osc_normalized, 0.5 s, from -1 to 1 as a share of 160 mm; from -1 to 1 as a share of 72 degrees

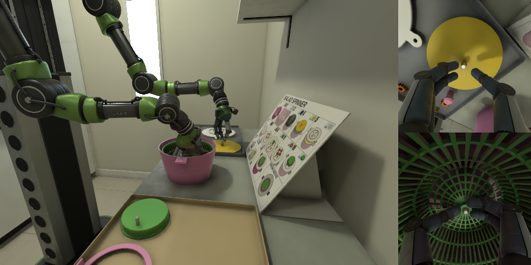R 545 -21 21, -2 0 -100, -70 -71 1, 11, tips 0 -15 129, 12 11 130, -12 16 131. L 628 247 62, -2 3 -100, 65 -76 -3, 23, tips 0 21 146, 12 -19 146, -12 -19 146. Base. Camera 727 -580 336, -24 93 -29, 97 25 -1

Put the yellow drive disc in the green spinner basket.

[-0.003, -0.004, -0.011, 0.000, 0.000, 0.000, 1.00, 0.000, 0.000, 0.000, 0.000, 0.000, 0.000, 0.000, 0.000, 0.000, 0.000, 0.000, 0.000, 0.000, 0.000, 0.000, 0.64, 0.000, 0.000, 0.000, 0.000, 0.000, 0.000, 0.000, 0.000, 0.000, 0.000, 0.000, 0.000]
